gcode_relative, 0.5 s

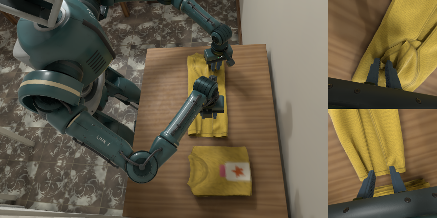R 491 -131 96, 7 0 -100, 100 -1 7, 32. L 523 142 30, -7 0 -100, -95 -30 7, 15. Base. Camera 476 -500 921, -18 43 -89, 98 8 -16

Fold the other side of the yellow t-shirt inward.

T2 G91 G1 X17.5 Y2.9 Z0.8 A-0.2 B-1.6 C-3.7 S19.3
